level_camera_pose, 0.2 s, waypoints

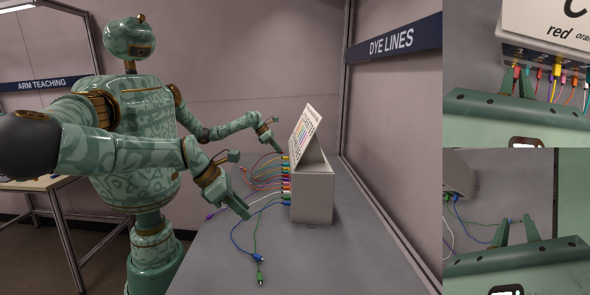R 34 323 523, 62 78 1, 2 0 -100, 30. L 267 370 1143, 59 79 -13, -23 1 -97, 13. Base. Camera 528, -2 28 96, 100 8 0
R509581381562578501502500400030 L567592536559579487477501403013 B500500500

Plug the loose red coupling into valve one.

L568592536559579487477501403000
